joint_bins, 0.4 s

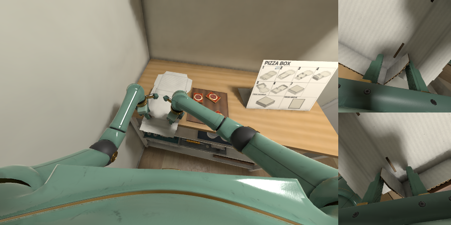R joints 42 6 -62 74 68 -99 24, 444 -3 909, 8 12 -99, 87 -49 1, 45. L joints 26 2 -13 78 55 -119 -27, 474 156 911, 4 -14 -99, -99 -15 -1, 45. Torso joints 487. Base. Camera 97 4 1512, 55 3 -83, 5 -100 0

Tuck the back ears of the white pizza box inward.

132 131 130 142 140 110 137 105 129 125 134 142 141 100 139 104 128 128 128 128
